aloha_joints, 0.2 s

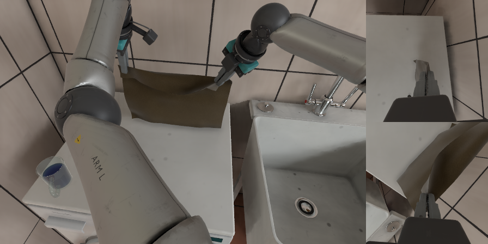R joints 97 -7 -82 54 76 -71 -71, 553 177 239, 44 30 -84, 58 62 53, 3. L joints 86 48 -49 53 52 -96 83, 553 465 254, 35 20 -92, 94 -5 35, 3. Torso joints 257. Camera 30 215 553, 72 10 -69, 14 -99 1
[1.493, 0.842, -0.853, 0.927, 0.912, -1.671, 1.456, 0.03, 1.684, -0.130, -1.427, 0.947, 1.319, -1.237, -1.244, 0.03, 0.257]

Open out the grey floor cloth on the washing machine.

[1.470, 0.832, -0.842, 0.948, 0.871, -1.559, 1.480, 0.00, 1.664, -0.111, -1.433, 0.944, 1.248, -1.132, -1.245, 0.06, 0.257]
